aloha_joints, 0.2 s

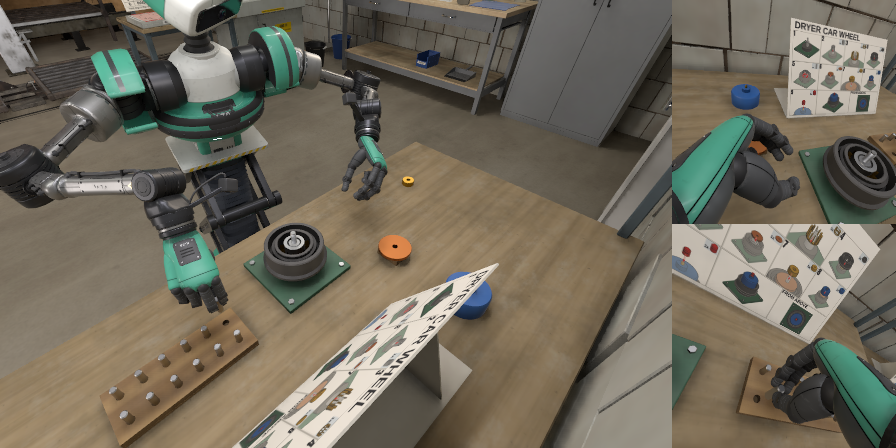R joints 82 50 -69 96 53 -75 50, 614 -217 960, 0 0 -100, 100 -8 0, 2, tips 14 37 124, 24 55 126, 6 54 125, -9 40 61, -21 40 55. L joints 37 66 -28 122 65 -46 71, 525 157 992, 13 -73 -67, -98 -17 0, 28, tips 15 -25 124, 24 -68 125, 6 -68 125, -10 -41 66, -22 -40 60. Torso joints 230. Base. Camera 1032 -234 1471, -61 41 -68, 56 83 0
[0.640, 1.157, -0.491, 2.129, 1.139, -0.796, 1.240, 0.29, 0.015, -0.025, 0.124, 0.024, -0.068, 0.125, 0.006, -0.068, 0.125, -0.010, -0.041, 0.066, -0.022, -0.040, 0.060, 1.436, 0.870, -1.197, 1.683, 0.924, -1.312, 0.868, 0.02, 0.014, 0.037, 0.124, 0.024, 0.055, 0.126, 0.006, 0.054, 0.125, -0.009, 0.040, 0.061, -0.021, 0.040, 0.055, 0.230, 0.000, 0.000, 0.000]

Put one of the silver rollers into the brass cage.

[0.639, 1.158, -0.490, 2.129, 1.141, -0.795, 1.239, 0.29, 0.015, -0.025, 0.124, 0.024, -0.068, 0.125, 0.006, -0.067, 0.125, -0.010, -0.040, 0.065, -0.022, -0.040, 0.060, 1.489, 0.816, -1.169, 1.708, 0.972, -1.379, 0.826, 0.00, 0.016, 0.047, 0.121, 0.022, 0.048, 0.123, 0.006, 0.051, 0.123, -0.010, 0.040, 0.058, -0.021, 0.040, 0.053, 0.230, 0.000, 0.000, 0.000]
